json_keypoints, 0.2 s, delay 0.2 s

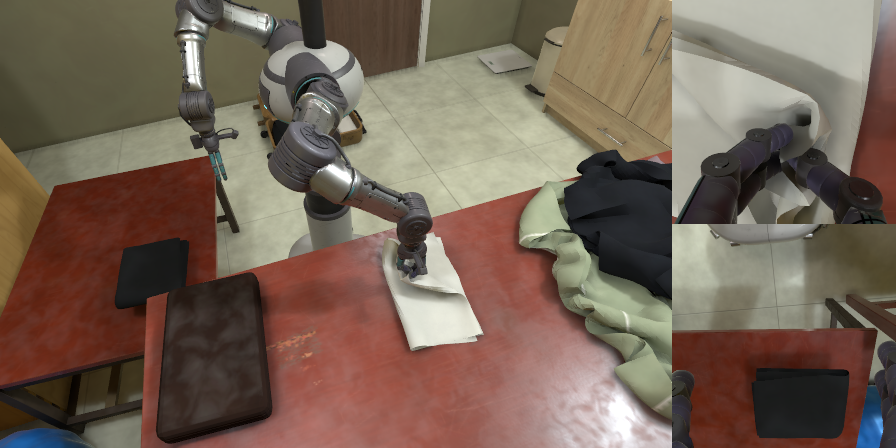R 273 40 861, 0 0 -100, 0 100 0, 83, tips 0 -50 96, 8 49 97, -8 49 97. L -72 464 795, -6 1 -100, 98 -18 -6, 0, tips 0 5 97, 8 -1 98, -8 -2 98. Camera 167 888 1472, -14 -66 -74, -95 29 -8
{"right": {"points": [272.6, 39.8, 980.6, 272.8, -11.8, 860.6, 272.7, 91.4, 860.5], "thumb": [0.0, -49.8, 96.1], "index": [7.6, 49.0, 96.9], "middle": [-7.6, 49.0, 96.9]}, "left": {"points": [-64.3, 462.4, 914.6, -62.1, 461.9, 794.2, -81.7, 465.4, 795.5], "thumb": [0.0, 5.1, 97.4], "index": [7.6, -1.4, 98.4], "middle": [-7.6, -2.4, 98.2]}}

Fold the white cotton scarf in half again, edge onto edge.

{"right": {"points": [272.8, 39.6, 980.5, 272.9, -11.9, 860.5, 272.8, 91.3, 860.5]}, "left": {"points": [30.3, 452.0, 911.8, 13.4, 456.0, 792.6, -5.6, 460.3, 797.2], "thumb": [0.0, -10.4, 89.0], "index": [7.6, 11.7, 91.4], "middle": [-7.6, 9.9, 91.8]}}
